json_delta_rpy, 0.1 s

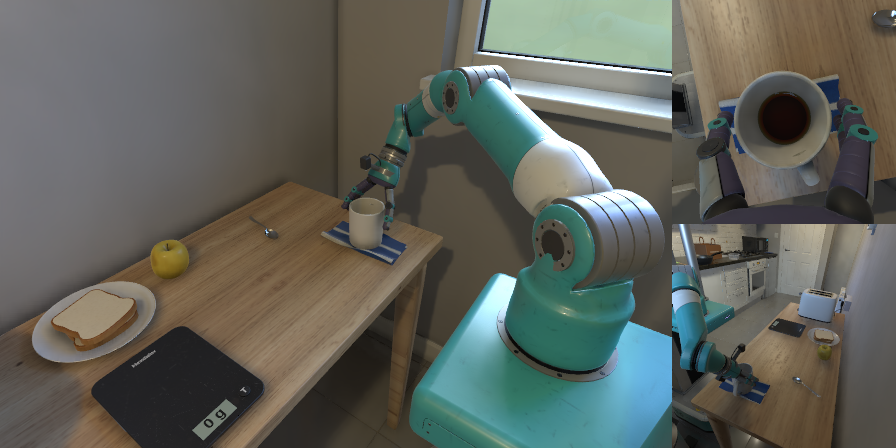R 490 -198 76, 9 55 -83, 99 -17 0, 106, tips 0 -61 123, 10 60 124, -10 59 124. Camera 58 492 564, 51 -67 -54, -80 -60 0

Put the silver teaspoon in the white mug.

{"arm": {"position": {"x": -1.2, "y": -7.9, "z": 15.2}, "grip": 0.81, "thumb": {"thumb_x": 0.0, "thumb_y": 1.8, "thumb_z": -0.4}, "index": {"index_x": 0.0, "index_y": -2.0, "index_z": -0.3}, "middle": {"middle_x": 0.0, "middle_y": -1.9, "middle_z": -0.5}}}
